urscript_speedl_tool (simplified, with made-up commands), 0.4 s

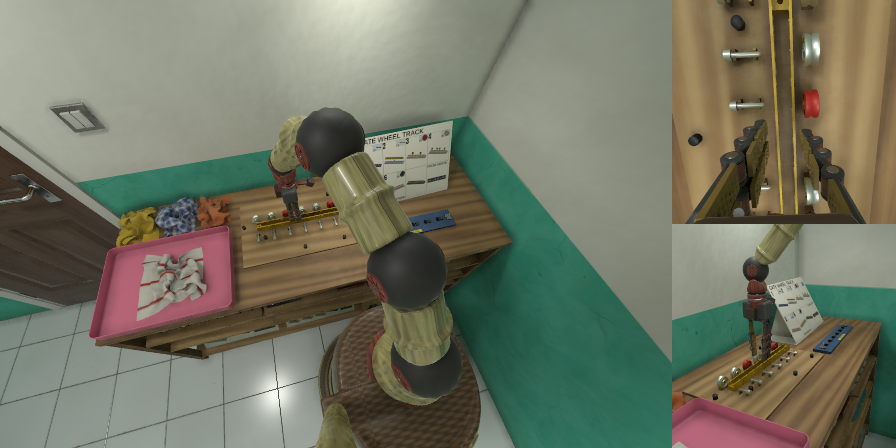R -165 852 572, 0 100 0, -24 0 97, 36. Base. Camera 931, 0 85 52, 100 0 0

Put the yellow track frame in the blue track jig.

speedl(in_tool([0.000, 0.003, 0.026, 0.00, 0.00, 0.00]), a=5)
rq_move(186)
set_base([0.000, 0.000, 0.000])
